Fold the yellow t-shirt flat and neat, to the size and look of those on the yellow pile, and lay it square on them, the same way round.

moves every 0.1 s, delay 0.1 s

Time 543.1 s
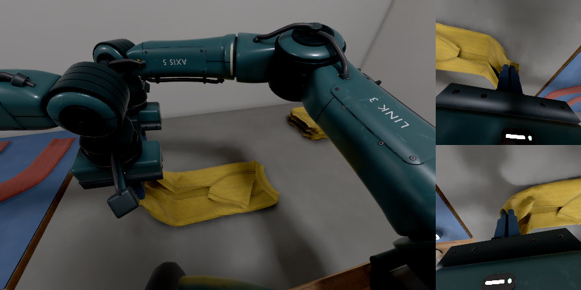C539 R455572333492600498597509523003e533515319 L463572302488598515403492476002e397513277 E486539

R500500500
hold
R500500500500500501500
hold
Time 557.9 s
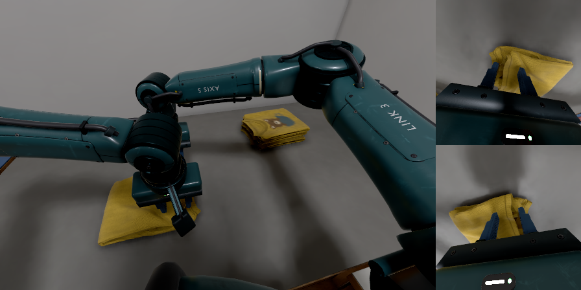C539 R470589335497600501597503524043e545522323 L477589306492598519403497475042e408524288 E486539

R499516500501500503500 L499516499500500503500e506503504
R498516500501500503500 L499516499500500502500
R499515500501500503500 L499514500499500502500
R499513499501500503500 L499513500499500502500
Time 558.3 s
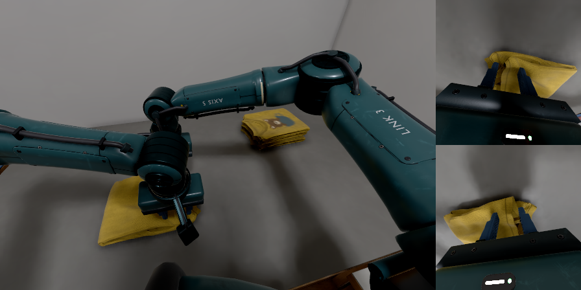C539 R469595335493600502597506524043e546524324 L477595305489598519403494475042e409526289 E486539

R499510500 L499510500500500502500
R499506499500500501500 L499506500
R499502500
L500500500
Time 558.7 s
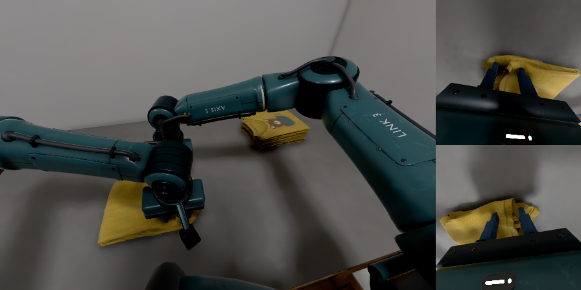C539 R469599335490600503597509524043e547526324 L476598305487597518403492475042e411528290 E486539

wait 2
R500502500 L500501500
R500504500 L500502500
R500505500 L499503501
R500504500 L499504501
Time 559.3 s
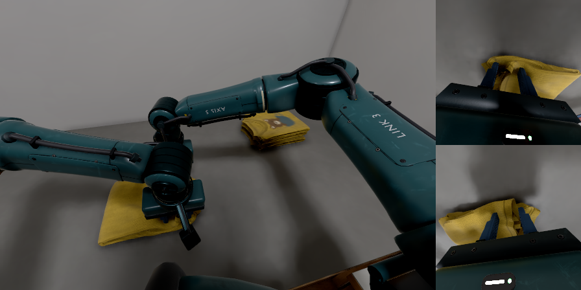C539 R469600335490599503597509524043e547527324 L476599306487597518403492475042e411528290 E486539

R500504500 L499504501
R500505500 L500503501
L500503501
hold
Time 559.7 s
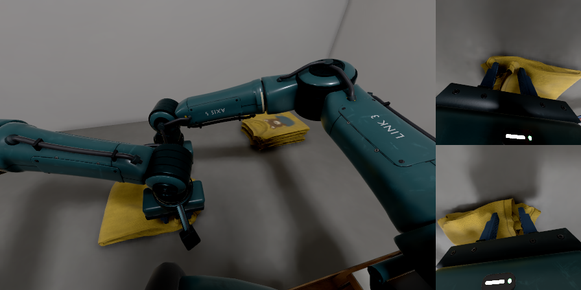C539 R469600335490599503597509524043e547527325 L476600306487597518403492475042e411529290 E486539

L499502500
L499502500
L499503501
R499504500
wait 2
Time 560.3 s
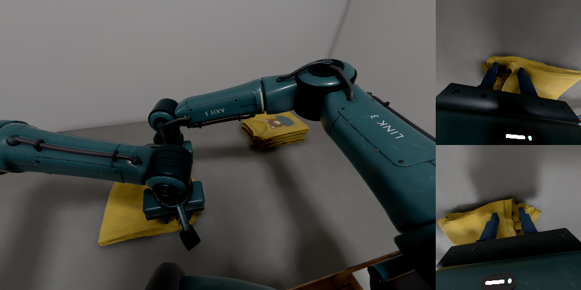C539 R469600335491600503597508524043e546527325 L476600306487597518403492475042e411529290 E486539

R500504500
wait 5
R500505500500500500493 L499503501500500500494
L499503501499500501500
R500504500 L499503500499500502490
R500504500499500501497 L500503500
R500504500499500501492 L500503500500500501497
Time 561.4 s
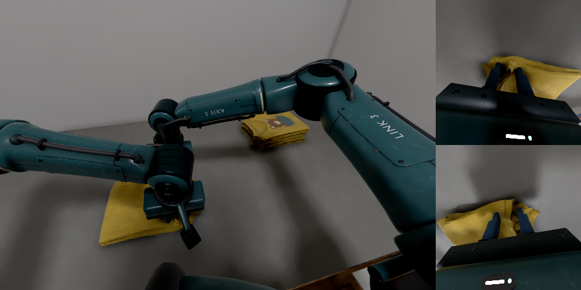C539 R469600336491600503597508524036e546527325 L476600306485597518404490475032e411529291 E486539

hold
R499504499500500501497 L499504500499500501496
R499504499499500502500 L499503500499499502500
R500504500499499502495 L500503500499499502495
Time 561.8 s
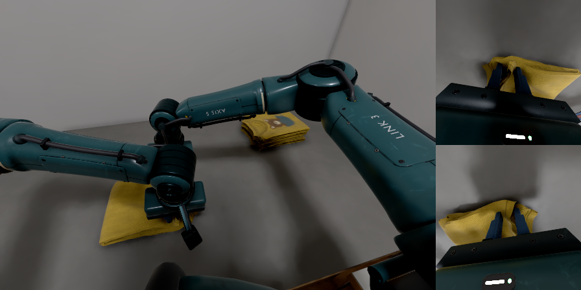C539 R468600336489599503597510524026e547528325 L475600306483597517404488475026e412529291 E486539

R500505500
R499505500499500502497 L499503500500500502496
L499504500499500502500
R500504499499500502494 L500503500499500503495
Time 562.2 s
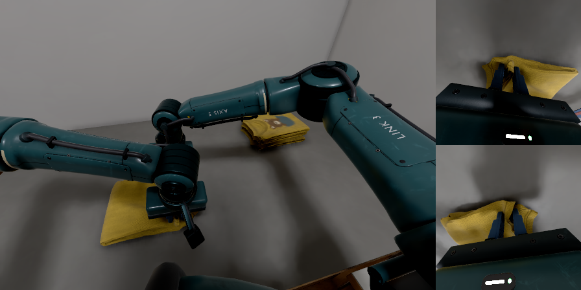C539 R468600336486599502596513524019e549529325 L475600306480596517405484474019e414529292 E486539

R499504499499500503500 L499503500499499503500
R500504500499500503496 L499504500499499503495
R499505500499500503500 L499503500499499503500
R500505500499499502496 L499503500499500503497
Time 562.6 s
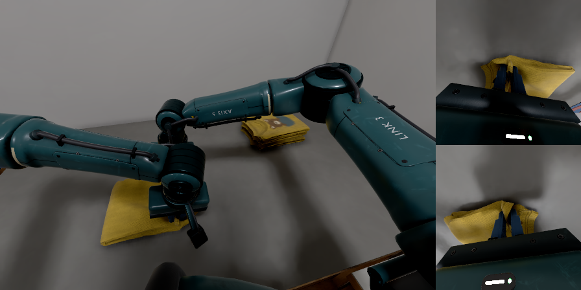C539 R468600335482598501595517524012e551529325 L475600306475596515406480473011e417528293 E486539

R500504500
hold
hold
R500505500500500500497 L500504500500500500497
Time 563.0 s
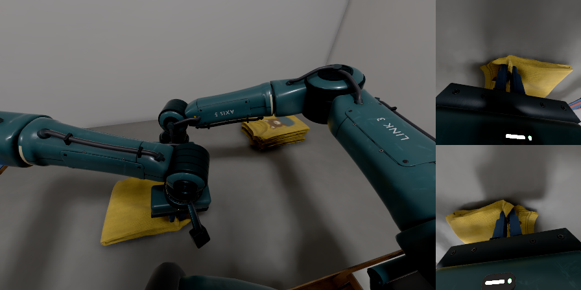C539 R468600335480598500595519525008e551530325 L475600306473595515406477474009e418528293 E486539

L500503500500500500497
R501505500
L500504500
hold
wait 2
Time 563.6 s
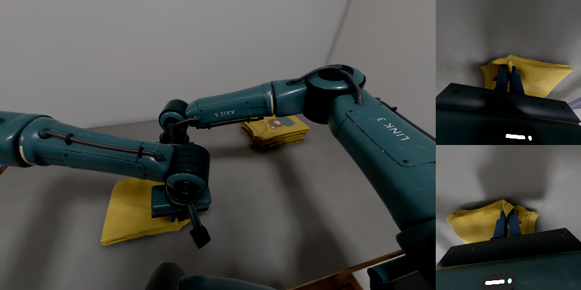C539 R468600335480598501595519525006e552530325 L475600306473595515406477473007e418528293 E486539

hold
hold
L500503500
hold
R501504500
L499504500
R501505500
L500503500
hold
hold
L500504500
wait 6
L500503500
hold
hold
L499504500
hold
L500503500
hold
L500504500
R501506500
R501505500
hold
hold
hold
hold
hold
L500503500
hold
hold
L499504500
hold
L500503500
hold
R501506500 L500504500
hold
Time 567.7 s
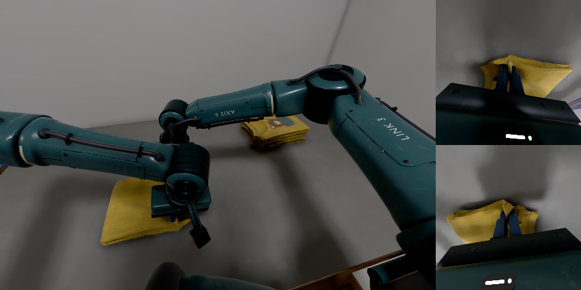C539 R468600335480598501595519525006e552530325 L475600306473595515406477473007e418528293 E486539

R501505500
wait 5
L500503500
hold
hold
L499504500
hold
hold
R501502500499501498500 L500500500499500498500
R500497500 L499496500
R500493500500500497500 L499492500500501497500
R500489500501500497500 L499488500501501496500
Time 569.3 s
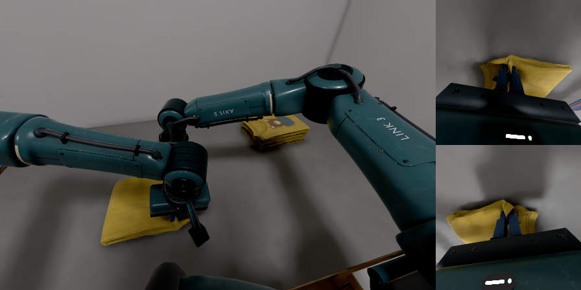C539 R468599335482598500595518524006e551529325 L475599306475596514406479474006e416527292 E486539

R499486500501500497500 L499486500501501495500
R498485500501500496500 L499486500501500495500
R497485499501500496500 L498486499501500495500
R497485499501500496500 L497485499501501495500
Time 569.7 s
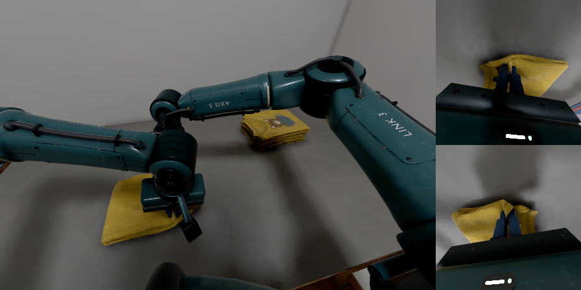C539 R467593335487599501596512524006e547525324 L474593306482597516404486474006e410525289 E486539

R497485499501500495500 L496485499502501495500
R496486499501500495500 L496486500502500495500
R495487499501500495500 L496487499501500495500
R496488499501500495500 L496488499501501495500
